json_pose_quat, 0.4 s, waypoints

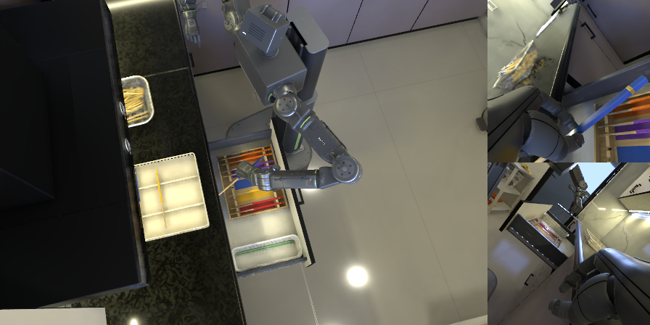R 202 -391 218, 9 33 -94, 25 91 34, 1, tips 19 27 105, 18 52 106, 4 29 64, -7 28 54, -17 30 50. L 288 285 242, 7 -5 -100, -32 94 -8, 0, tips 17 -33 103, 18 -50 106, 5 -29 64, -8 -28 55, -17 -30 49. Base. Camera 507 748 1847, -14 -30 -94, -90 44 -1
{"right": {"position": [0.202, -0.391, 0.218], "rotation": [0.024, 0.131, 0.976, 0.173], "gripper": 0.001, "thumb": [0.019, 0.027, 0.105], "index": [0.018, 0.052, 0.106], "middle": [0.004, 0.029, 0.064], "ring": [-0.007, 0.028, 0.054], "little": [-0.017, 0.030, 0.050]}, "left": {"position": [0.288, 0.285, 0.242], "rotation": [0.032, -0.163, 0.986, -0.033], "gripper": 0.000, "thumb": [0.017, -0.033, 0.103], "index": [0.018, -0.050, 0.106], "middle": [0.005, -0.029, 0.064], "ring": [-0.008, -0.028, 0.055], "little": [-0.017, -0.030, 0.049]}, "base": [0.000, 0.000, 0.000]}

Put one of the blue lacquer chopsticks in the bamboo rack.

{"right": {"position": [0.203, -0.392, 0.217], "rotation": [0.022, 0.132, 0.976, 0.170], "ring": [-0.007, 0.028, 0.055], "little": [-0.016, 0.029, 0.050]}, "left": {"position": [0.239, 0.275, 0.152], "rotation": [0.008, 0.018, 0.998, -0.054], "thumb": [0.017, -0.038, 0.102], "index": [0.017, -0.045, 0.104]}, "base": [0.000, -0.001, -0.001]}
